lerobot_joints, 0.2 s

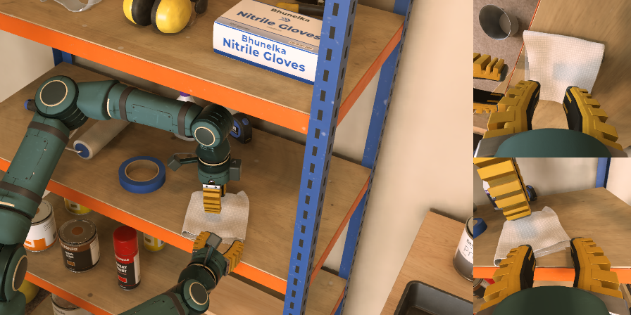R joints -29 75 36 75 71 21 50, 408 478 984, -15 97 -19, 99 15 -1, 47. L joints 112 41 106 99 -60 89 15, 350 554 1028, 5 2 -100, -33 94 1, 33. Torso joints 10. Camera 859 -380 2006, -35 70 -63, 88 47 4
{"right_j1.pos": -29.0, "right_j2.pos": 74.7, "right_j3.pos": 35.7, "right_j4.pos": 74.9, "right_j5.pos": 71.2, "right_j6.pos": 20.5, "right_j7.pos": 50.0, "right_grip.pos": 53, "left_j1.pos": 111.5, "left_j2.pos": 40.8, "left_j3.pos": 105.8, "left_j4.pos": 98.9, "left_j5.pos": -60.2, "left_j6.pos": 89.2, "left_j7.pos": 14.6, "left_grip.pos": 38, "t1.pos": 10.5}

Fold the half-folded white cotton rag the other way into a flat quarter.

{"right_j1.pos": -29.7, "right_j2.pos": 72.5, "right_j3.pos": 33.2, "right_j4.pos": 75.6, "right_j5.pos": 69.3, "right_j6.pos": 21.9, "right_j7.pos": 53.2, "right_grip.pos": 51, "left_j1.pos": 111.4, "left_j2.pos": 40.9, "left_j3.pos": 105.6, "left_j4.pos": 98.8, "left_j5.pos": -60.3, "left_j6.pos": 89.1, "left_j7.pos": 14.6, "left_grip.pos": 35, "t1.pos": 10.5}
